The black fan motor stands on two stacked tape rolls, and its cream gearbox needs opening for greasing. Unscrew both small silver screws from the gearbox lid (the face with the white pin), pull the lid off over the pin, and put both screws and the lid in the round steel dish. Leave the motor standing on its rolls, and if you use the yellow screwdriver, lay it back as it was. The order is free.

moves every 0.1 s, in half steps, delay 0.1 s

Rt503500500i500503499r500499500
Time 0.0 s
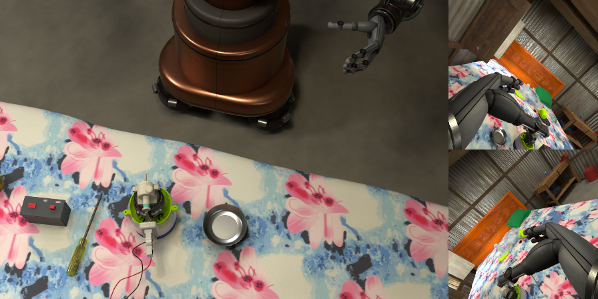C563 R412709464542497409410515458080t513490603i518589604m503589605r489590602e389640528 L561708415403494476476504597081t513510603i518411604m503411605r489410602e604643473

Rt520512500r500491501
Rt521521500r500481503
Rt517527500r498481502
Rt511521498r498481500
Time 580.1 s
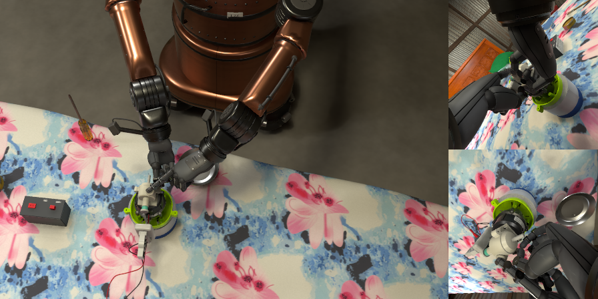C563 R468776366509521403515596522000t515531589i516548591m505536563r492534555e448716476 L478778369478596482580528553005t519440589i523380582m504466554r492468549e545726455

Li500495493
Rt500500501 Li500495493
R502498500 Li500495493
Li500496493
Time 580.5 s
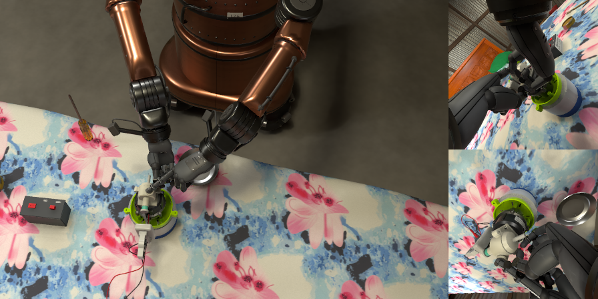C563 R468776365508521403516596522001t514530590i515549591m505536563r492534555e449717476 L478779369478596482580528554006t519440589i523377578m504466554r492468549e544727455

R502500500 Li500500499
R500502500 Li500505507
R500502500
Li500504506
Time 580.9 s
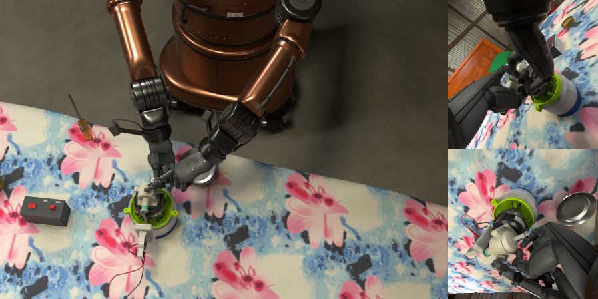C563 R468776365509521403516596522000t514530591i515549591m505536563r492534555e449717476 L478779369479596483580527553007t519440589i523375575m504466554r492468549e544726455

Rt500500499 Li500504505
Li500506507
Li500508508
Li500509509
Rt501500500 Li500509508
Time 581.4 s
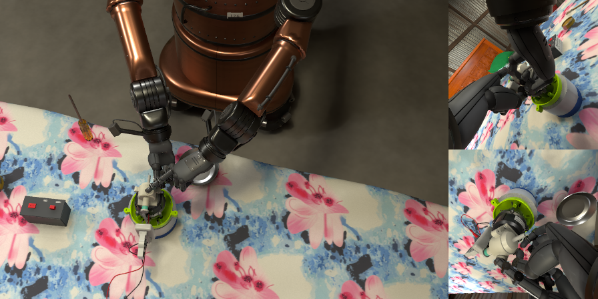C563 R468776365509521403516596522001t514529590i515549591m505536563r492534555e449717475 L478778369478596482580528553005t519440589i523379581m504466554r492468549e544726455

R500500500 Li500508508
R502502500
Li500506507
Rt499500500 Li499505506
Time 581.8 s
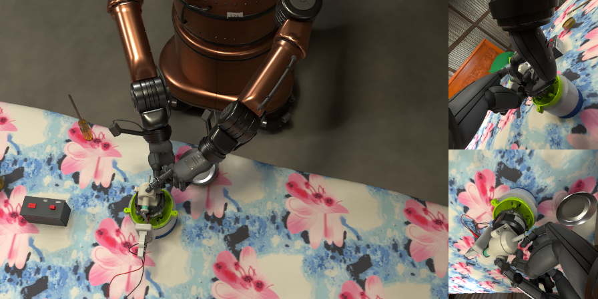C563 R468776365508521403516596522001t515529590i515549591m505536563r492534555e450717475 L478778369478596482580528553004t519440589i523380582m504466554r492468549e544726455

Rt499501500 Li499505505
Li499504504
Li500503503
hold
Rt500501500 Li500503502
Li500502501
R500502500 Li500503502
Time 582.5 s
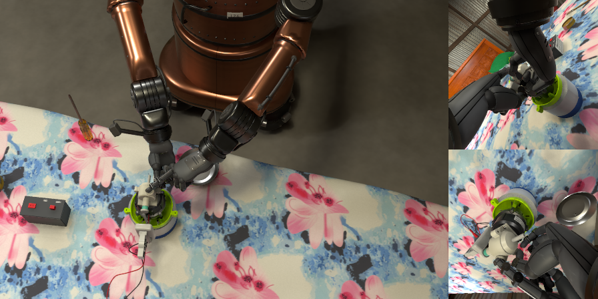C563 R468776365509521403515596522001t514529590i515549591m505536563r492534555e450717475 L478778369478596482580528553005t519440589i522379581m504466554r492468549e544726455

Rt500502500 Li500503503
Li500504505
R502502502 Li500505507
hold
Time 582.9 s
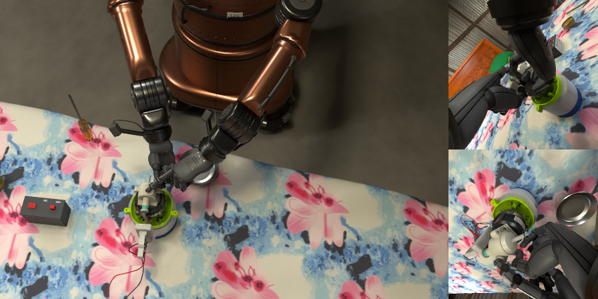C563 R468776365509521403516596522001t514529591i515549591m505536563r492534555e450718476 L478778369478596482580528553005t519440589i522379580m504466554r492468549e544726455

hold
Li500506507
hold
Rt500503499 Li500506506
Li501500500
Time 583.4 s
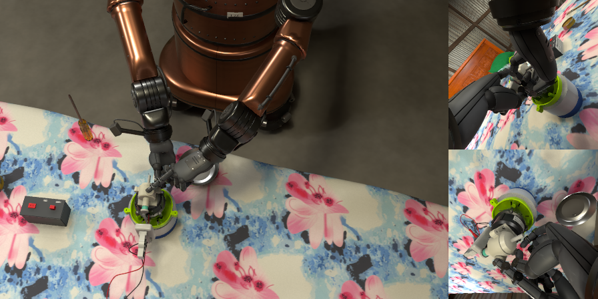C563 R468776366509521403515596522001t514529591i515549591m505536563r492534555e449717476 L478778369478596482580528553005t519440589i523380582m504466554r492468549e544726455

Li501495493
Li501495493
R500500502t501503499 Li501495493
Li501496493
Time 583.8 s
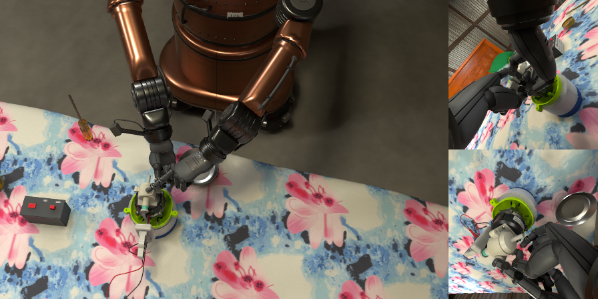C563 R468777366509521403515596522001t514529591i515549591m505536563r492534555e449717475 L478778369478596482580528553006t519440589i523377578m504466554r492468549e544727455

R500502504 Li500497495
Li499502502
Li499503504
R498502502t501503498
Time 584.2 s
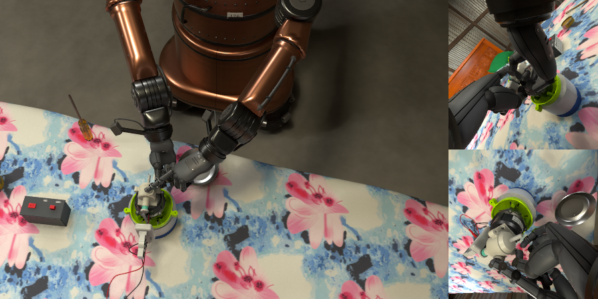C563 R468776366509520402515596522001t514530591i515549591m505536563r492534555e448716476 L478779369479596483580527553007t519440589i523375576m504466554r492468549e544726455

Li500499499
Li501496494
Li501496493
hold
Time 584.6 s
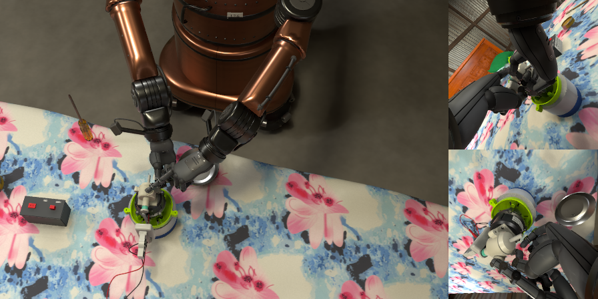C563 R468777366509521403515596522001t514529591i515549591m505536563r492534555e448716476 L478778369479596483580527553007t519440589i523376577m504466554r492468549e544726455

Li500501501
R500500502t501504497 L500498500i500502503
Li500502503
R502502502 Li499500500
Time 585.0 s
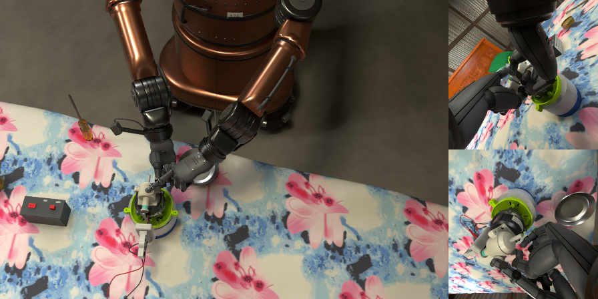C563 R468776366508521403515596522001t514529591i515549591m505536563r492534555e448716476 L478778369479596483580527553006t519440589i523377578m504466554r492468549e544726455

Li499498497
R502502502 Li499497495
Li499496493
Li500499498
Li500501501
Li501502502
Rt501505498
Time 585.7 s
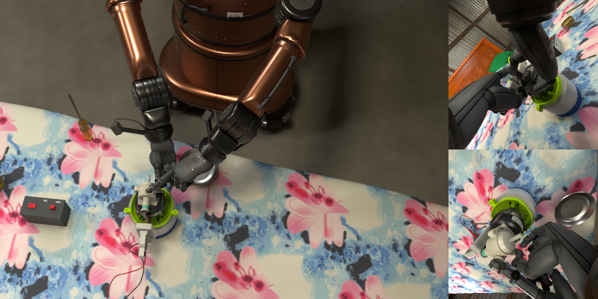C563 R469777366508521403515596522001t515529590i515549591m505536563r492534555e448716476 L478778369479596483580527553006t519440589i522377578m504466554r492468549e544726455

Li502498496
R502502502 Li503496493
R504502502
R506502499t500505498 Li502496493
Li499500499
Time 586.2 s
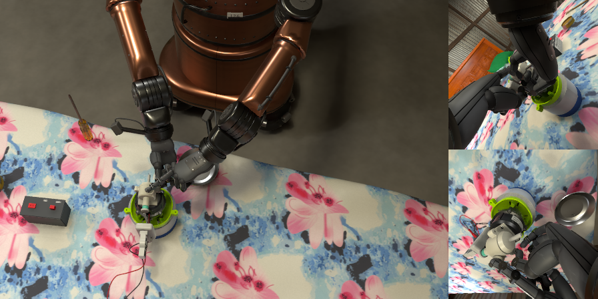C563 R469777366508521402515596522001t515529591i515549591m505536563r492534555e448716476 L478778369479596483580527554007t519440589i524376577m504466554r492468549e544726455

R504502502 Li498502502
Li498502503
hold
Li499498496
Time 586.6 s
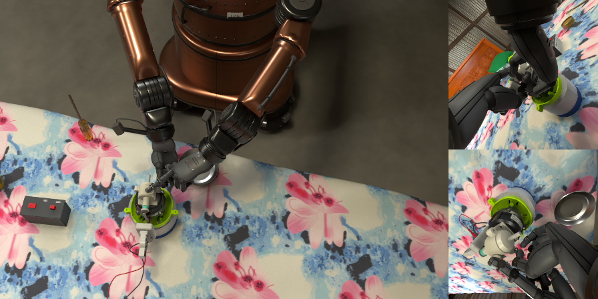C563 R469777366508521402515596522000t515530590i515549591m505536563r492534555e449716475 L478778369479596483580527553006t519440589i523377579m504466554r492468549e544726455

Li499496493
hold
Rt500502498i500501500 Li500496493
R500500502 Li501500500
R500498504t501501498 Li501502502
R498494504500500496500i500501500 Li501503503
R494494503499502488500t501499500 L500500500
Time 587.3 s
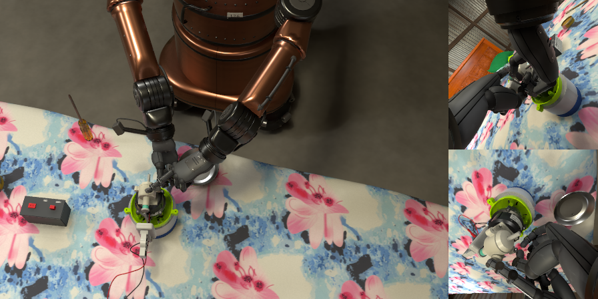C563 R470777367508521403515596522000t514531589i515550592m505536563r492534555e448716475 L478779369479596483580527553007t519440589i522376577m504466554r492468549e544726455

R492494503500502482500t500498501 Li501498497
R492496503500500478500t500497502 Li501495493
R492498501498500482500 L500502502
Li501496493
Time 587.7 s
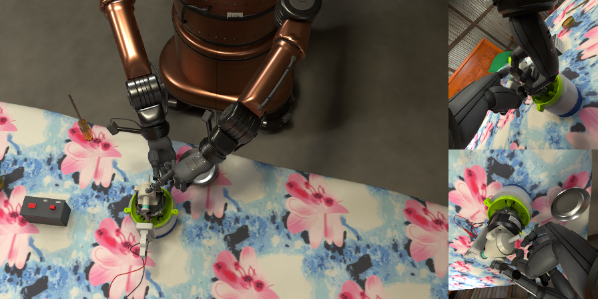C563 R468776367510520403527594522001t515530590i515551592m505536563r492534555e444717477 L478779369479596483580527553007t519440589i523376577m504466554r492468549e544726455

R502498502500500498500 Li500502502
Li499504505
hold
Li499500500
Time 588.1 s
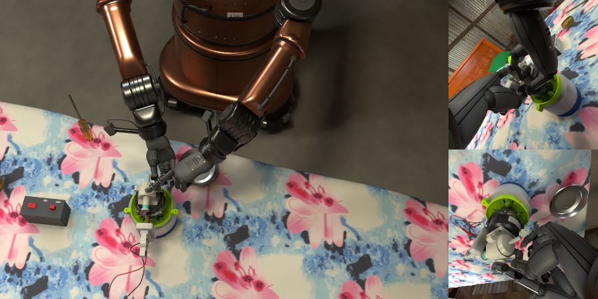C563 R468776367511519402531593522002t515528591i515551592m505536563r492534555e443718477 L478779369479596483580527553007t519440589i523376578m504466554r492468549e544726455

R500500500 Li500497496
R500500498 Li501495493
R499500494 Li501496493
R499498494 Li500501500
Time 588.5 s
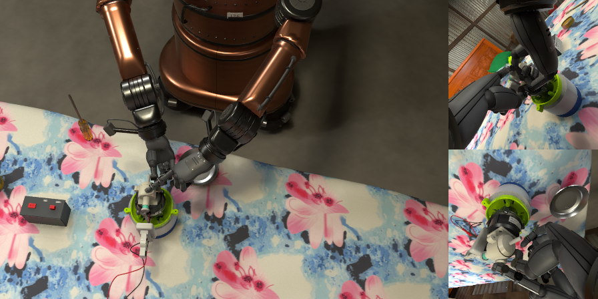C563 R468776367511519402531593522002t515528591i515551592m505536563r492534555e443718477 L478779369479596483580527553007t519440589i523375576m504466554r492468549e544727455

R499498494 Li500503504
Li500503504
R500500498 Li500500501
Rt499500500 Li500498496
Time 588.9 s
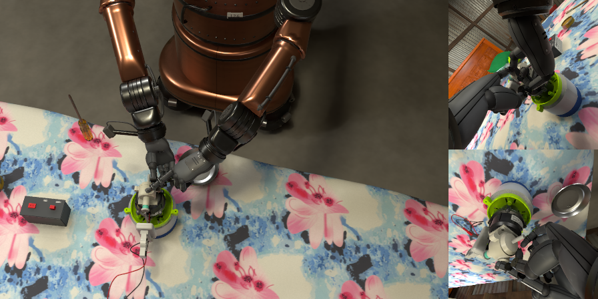C563 R468776366511519402531593522002t515528591i515551592m505536563r492534555e445720477 L478778369479596482580527553006t519440589i523377578m504466554r492468549e544726455

Li500496494
Li500499497
Li500503504
Ri500499500 Li500505507
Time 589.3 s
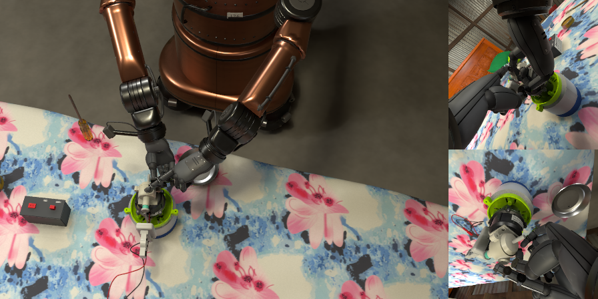C563 R468776366511519402531593522003t514528590i515551592m505536563r492534555e446720477 L478779369479596483580527553008t519440589i523374574m504466554r492468549e544727455

R502498500i500495500
Li499505507
R502498500i500495500 Li499508509
Ri500499500 Li499510511
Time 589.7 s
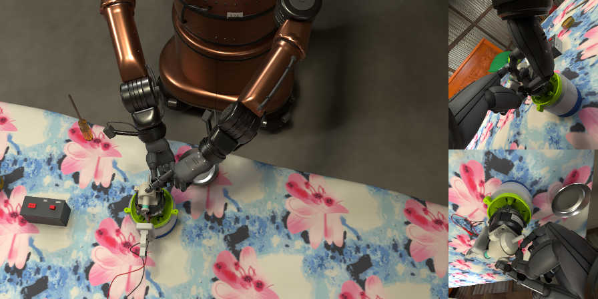C563 R468776366511519402531593522001t514528590i515548592m505536563r492534555e446720477 L478778369479596482580527553006t519440589i523377579m504466554r492468549e544726455

Rt501503499i501498498m500500499 Li499509509
R500498500t501505498i501496497m500500497r500500498
Rt501506497i501494496 Li500506505
Rt501506497i501495497m500500497r500500497
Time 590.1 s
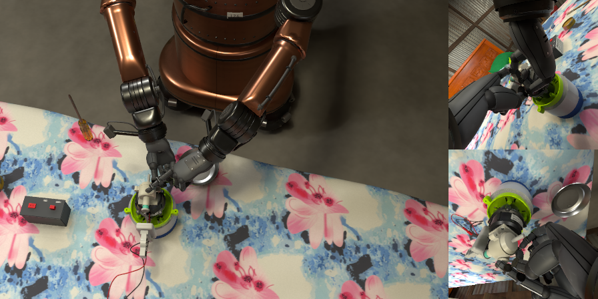C563 R468775366511519402531593522000t514529590i516547591m505536562r492534555e446720477 L478778369478596482580528553005t519440589i522380582m504466554r492468549e544726455

Rt501507497i501495498m500500497 Li501505504
R498498500501500506500t500501500i500497499r500500498 Li501504505
R500498502501500516500i500497499m500500497r500500498
R500498502499500514500
